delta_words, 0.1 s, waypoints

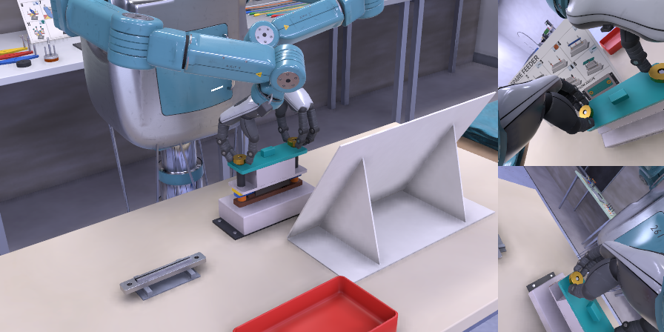R -38 551 1165, 0 100 0, -84 0 53, 26, tips 14 25 125, 24 65 125, 6 66 126. L 80 551 1244, 1 100 0, -73 0 68, 26, tips 16 -24 125, 25 -65 126, 6 -65 125. Base. Camera 713, -1 44 90, 100 3 0

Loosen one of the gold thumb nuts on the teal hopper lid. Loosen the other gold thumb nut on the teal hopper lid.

R right 1 down 1 cw 1 open 1t500499500i500502500m500501500 L down 1 cw 1 open 2t500501500i500499500m500498500 B500499500
